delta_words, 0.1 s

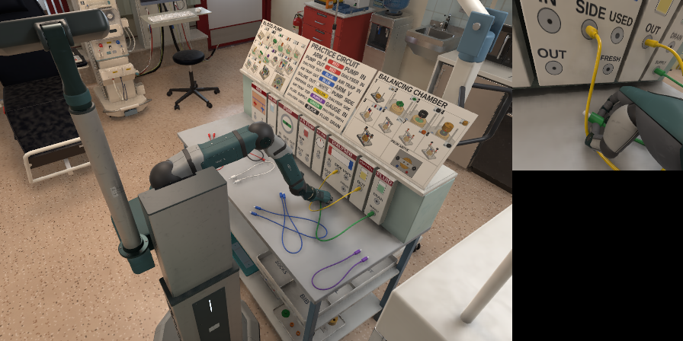R 304 1131 1136, 7 88 48, 99 0 -15, 4, tips 19 34 106, 18 62 107, 6 44 72. Base. Camera 1978, 0 64 77, 100 0 0

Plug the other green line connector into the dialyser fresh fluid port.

R down 1 tipaway 0 close 4t501518490i503484491m500500497 B500500500
